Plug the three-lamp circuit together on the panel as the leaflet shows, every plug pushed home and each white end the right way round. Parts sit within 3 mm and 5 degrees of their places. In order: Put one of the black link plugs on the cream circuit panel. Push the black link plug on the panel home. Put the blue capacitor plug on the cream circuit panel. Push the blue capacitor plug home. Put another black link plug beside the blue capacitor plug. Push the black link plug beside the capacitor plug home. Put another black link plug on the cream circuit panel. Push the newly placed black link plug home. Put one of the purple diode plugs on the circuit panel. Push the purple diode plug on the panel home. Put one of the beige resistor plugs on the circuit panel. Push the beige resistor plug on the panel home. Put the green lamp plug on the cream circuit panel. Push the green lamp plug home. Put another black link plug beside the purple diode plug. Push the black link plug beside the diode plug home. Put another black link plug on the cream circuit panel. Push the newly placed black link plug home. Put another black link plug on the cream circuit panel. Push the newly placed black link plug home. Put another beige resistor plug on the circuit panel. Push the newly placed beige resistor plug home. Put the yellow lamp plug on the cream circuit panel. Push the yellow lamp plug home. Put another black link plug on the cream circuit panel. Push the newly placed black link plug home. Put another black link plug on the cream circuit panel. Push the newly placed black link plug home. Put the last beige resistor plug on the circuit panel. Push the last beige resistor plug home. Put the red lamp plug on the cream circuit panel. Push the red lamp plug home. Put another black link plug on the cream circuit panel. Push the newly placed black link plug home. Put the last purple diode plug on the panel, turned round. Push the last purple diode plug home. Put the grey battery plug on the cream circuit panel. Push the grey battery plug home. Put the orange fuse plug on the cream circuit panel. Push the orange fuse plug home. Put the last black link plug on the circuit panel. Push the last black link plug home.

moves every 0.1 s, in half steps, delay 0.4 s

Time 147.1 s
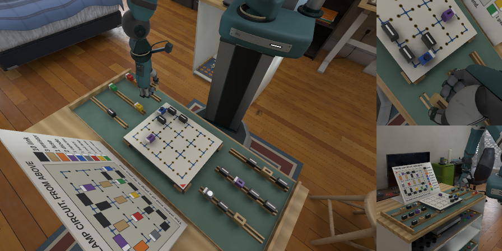C556 R476624380526580554465560428011t517546621i522571600m505574605e508489393

R508508467500466500500
R508508465500466500500
R506508467500468500500
R506506469500468500500
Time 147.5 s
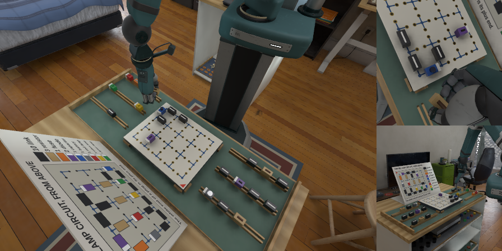C556 R477623373513580559482561422011t517546621i522571600m505574605e510489388

R508508469500466500500
R508508469500466500500
R508508469500468500500
R508508469498468500500
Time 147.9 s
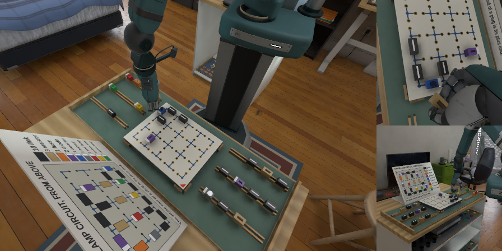C556 R478623366498580561503561421011t517546621i522571600m505574605e512490383

R508508467500466500500
R508508467500466500500
R506508469500468500500
R506508469500468500500
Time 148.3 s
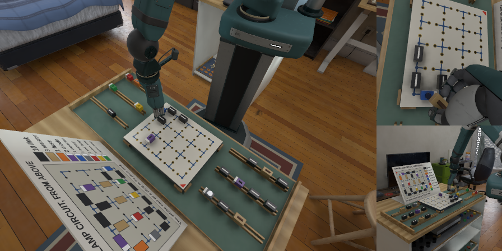C556 R479623359482580558523560424011t517546621i522571600m505574605e514491379

R506510471500468500500
R506510471500468500500
R505508473500470500500
R505508475500474500500
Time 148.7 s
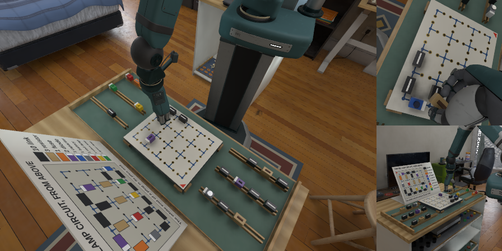C556 R480623351468580552542560432011t517546621i522571600m505574605e517492375

R505508479500478500500
R504508483500480500500
R502508486500484500500
R502510488500488500500
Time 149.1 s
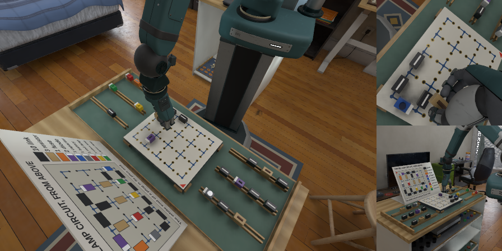C556 R481624345458580543556560443011t517546621i522571600m505574605e518493372

R503512492500490500500
R501520494498494500500
R500528496498496500500
R500532498
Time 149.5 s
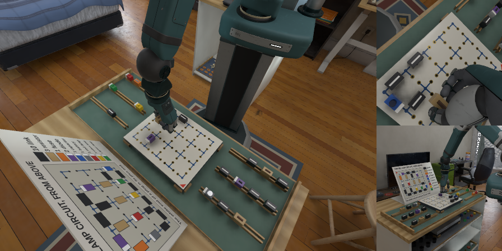C556 R481624341453580537563560451011t517546621i522571600m505574605e519493370

R500534500
R500532500500500500500
R500528500
R500520500
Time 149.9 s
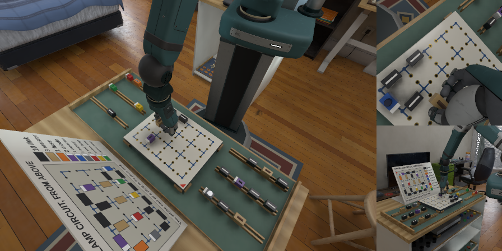C556 R481628340451580535564560453011t517546621i522571600m505574605e518496369

R502514500
hold
hold
hold
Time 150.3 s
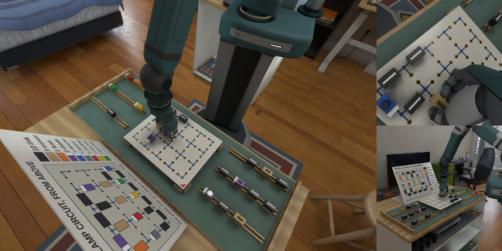C556 R481632340451580535564560453011t517546621i522571600m505574605e517499367

hold
R502508500500502500500
R502510500
R500512500
R500512500
R500514500
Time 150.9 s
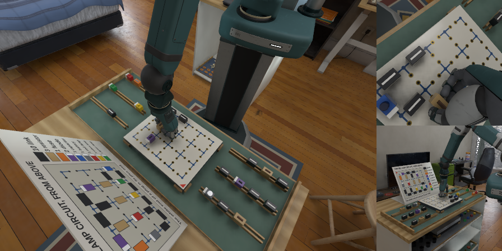C556 R482632340451580536564560453011t517546621i522571600m505574605e517499367

R500514500
R500514498
R500512498
R500512500
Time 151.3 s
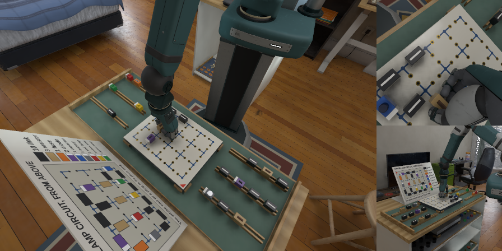C556 R482634340451580536564560453011t517546621i522571600m505574605e517500366

hold
hold
R500510500
hold
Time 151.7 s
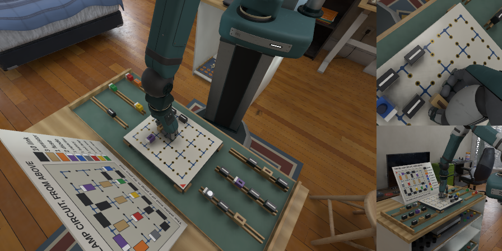C556 R482634340451580536564560453011t517546621i522571600m505574605e517501366

hold
Rt498490503i500499500m500499500
Ri500499500m500499500
Rt498490503i500501500m500501500
Rt498492502i500501500m500501500
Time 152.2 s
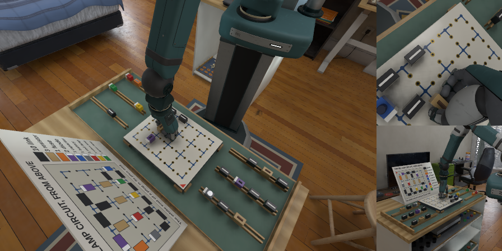C556 R482635340451580536564560453011t517546621i522571600m505574605e517501366

Rt499497501
Rt500502500
Rt501505499
Rt501505499
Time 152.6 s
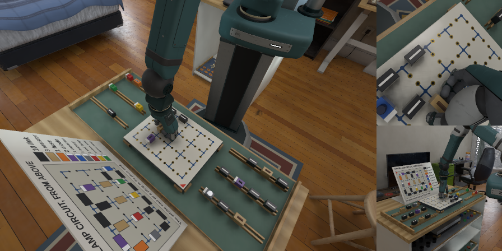C556 R482635340451580536564560453022t515535624i522571600m505574605e516501366

hold
Rt500503500
Rt500502500
hold
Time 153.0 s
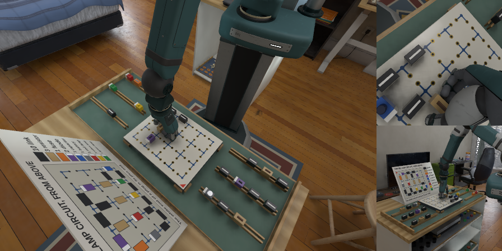C556 R482635340451580536564560453020t515537624i522571600m505574605e516501366

Rt500499500
R500506500
R500502500
R502496500
R502490500
R504490498
R505492495
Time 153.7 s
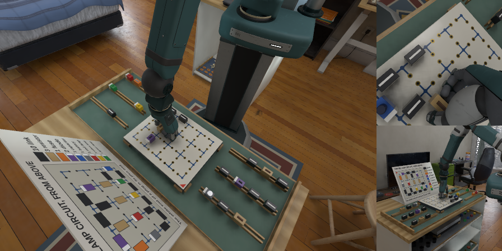C556 R482634340451580536564560453018t515539624i522571600m505574605e517500366

R513498490
R519504488
R517508488
R513508490
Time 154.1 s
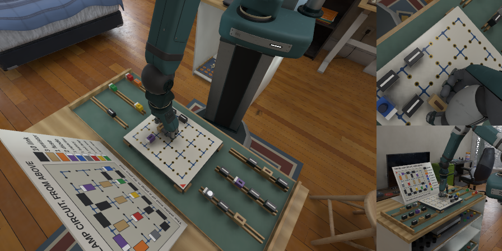C556 R483631340451580536564560453018t515539624i522571600m505574605e518498367

R507510495
hold
R500512500
R500516500
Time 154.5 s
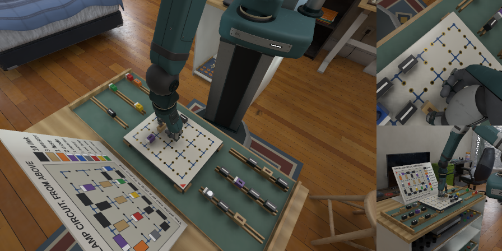C556 R486630337451580536564560453018t515539624i522571600m505574605e520497366

R502518498
R503518496
R503520496t500504500
R504522498t500507498
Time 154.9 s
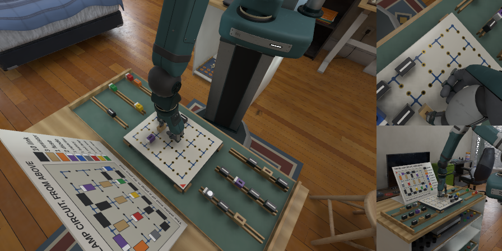C556 R487631337451580536564560453018t515539624i522571600m505574605e520498365

R502520500t501511497
R500522502t501514495
R500524502t501515495
R502522502t502515494
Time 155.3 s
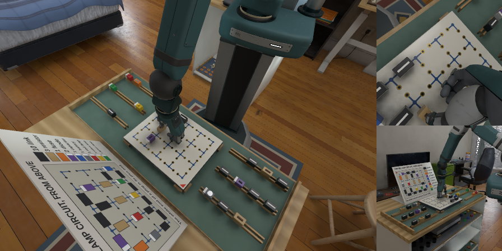C556 R487633336451580536564560452020t515537625i522571600m505574605e520499364

R500520502t501516494
R500522502
Rt502518493
Rt502520493
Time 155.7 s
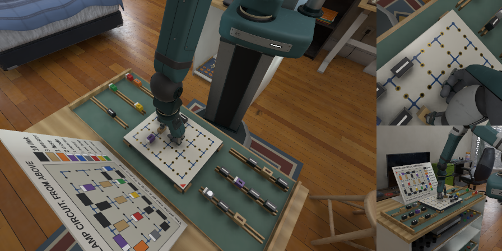C556 R488634336451580536564560452019t515538625i522571600m505574605e520500363

Rt502522492
Rt502523491
R500520500t502508498
Rt502504499
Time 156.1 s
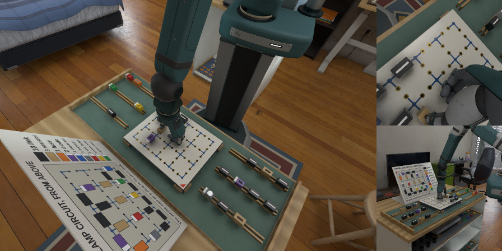C556 R488634336451580535564560452020t515538625i522571600m505574605e520500363

R500516500
R498508502
R498500502
R500492502t500506499
R500484502t499503499
R500480502t498501499
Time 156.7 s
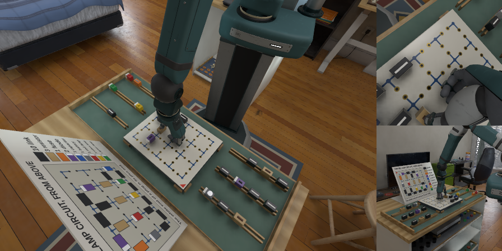C556 R488634336451580536564560452021t516536625i522571600m505574605e520500363

R498480500500502500500
R496486502500504500500t499500500
R493492505500504500500
R489500507500508500500
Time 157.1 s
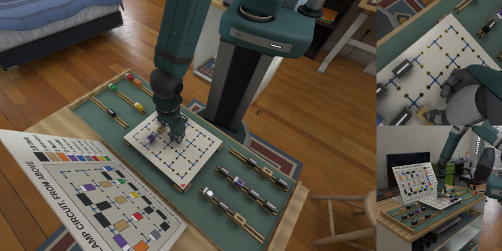C556 R488628336451580536564560452015t515542623i522571600m505574605e522497365

R485506512500512500500
R480508519500514500500
R475508523500518500500
R469508526500522500500
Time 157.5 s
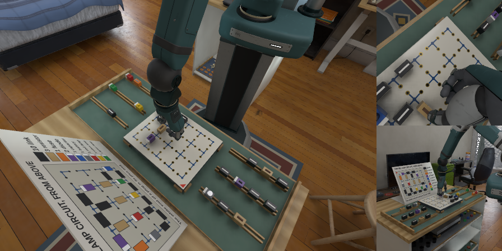C556 R486625337453580538562560450015t515542624i522571600m505574605e522494367

R464508531500524500500
R460508535500528500500
R458508537500530500500
R456508538500532500500
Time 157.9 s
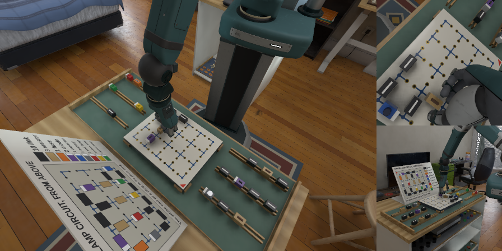C556 R481625342458580544554560442015t515542624i522571600m505574605e518495370

R454508538500532500500
R455508540500532500500
R457508542500534500500
R457508542500534500500
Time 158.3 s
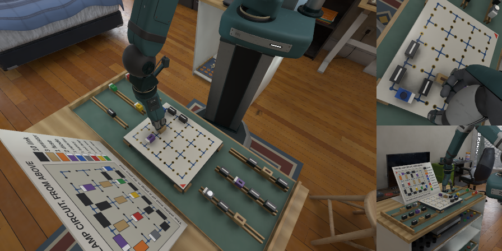C556 R472625350469580552540560431015t515542624i522571600m505574605e512496375

R455508542500532500500
R453508540500532500500
R455508542500532500500
R455508542500532500500
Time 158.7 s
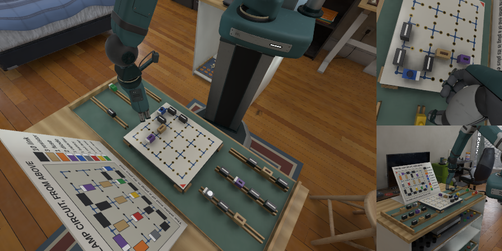C556 R463626360484580558521560423015t515542624i522571600m505574605e506498381

R453508540500534500500
R453508542500534500500
R455508544500532500500
R455508542500532502500
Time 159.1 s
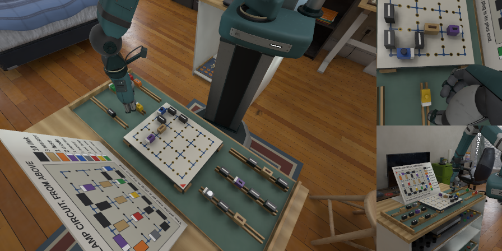C556 R453626369499580561502561420015t515542624i522571600m505574605e500500387

R455508542500532502500
R457506542500530500500
R461506539500530500500
R464508535500528500500
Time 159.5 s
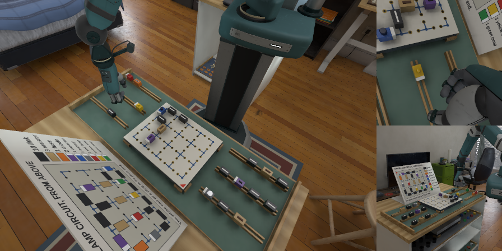C556 R442626379516580558479561423015t515542624i522571600m505574605e495504393

R466506531500524502500
R471508528500520502500
R477508525500516500500
R482512520500512500500
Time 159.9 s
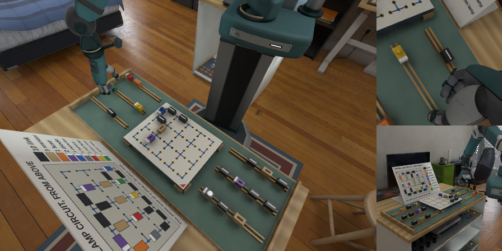C556 R435625387528579554464561429015t515542624i522571600m505574605e491508399

R486518514500510500500
R491524509500506500500
R495530505500504500500
R498536502
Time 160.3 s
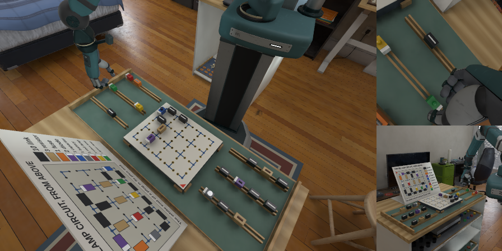C556 R430626392534580550455561435015t515542624i522571600m505574605e488511402

R498536502
R500534500
R502528500
R502520500
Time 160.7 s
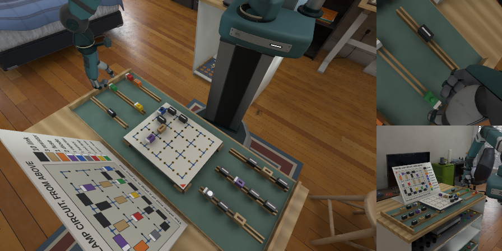C556 R428630393537579549453561436015t515542624i522571600m505574605e486516403

R500514500
hold
hold
hold
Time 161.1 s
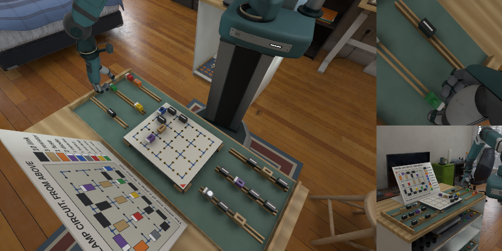C556 R429635393536579549453561436015t515542624i522571600m505574605e485518403

R500508500
R500510500
R500516500
R500520500
R500522500
R500522500
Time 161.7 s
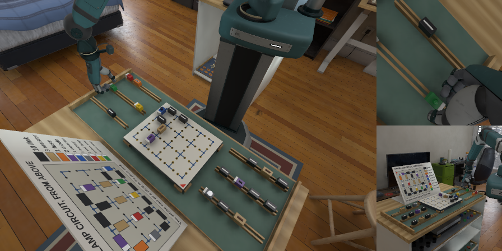C556 R428635393536579549453561436015t515542624i522571600m505574605e485519403

R500520500
R500516500
R502512502
hold
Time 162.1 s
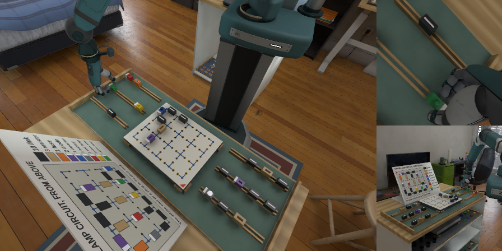C556 R428638393536579549453561436015t515542624i522571600m505574605e484521403

R502508502
hold
hold
hold
